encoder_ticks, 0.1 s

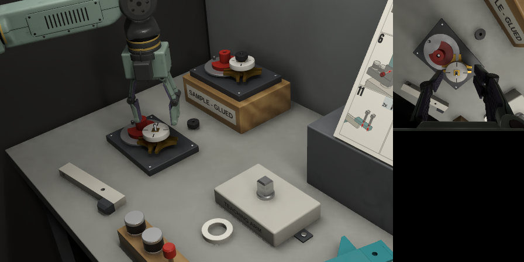R joints -60 102 85 101 77 92 -70, 722 68 91, 0 0 -100, 47 -88 0, 66. Torso joints 619. Base. Camera 12 -597 664, 66 52 -54, 57 -82 -10
1369,3207,3016,3201,2927,3099,1250,66,619,0,0,2048

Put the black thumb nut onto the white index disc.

1415,3213,3027,3127,2925,3103,1226,44,619,0,0,2048
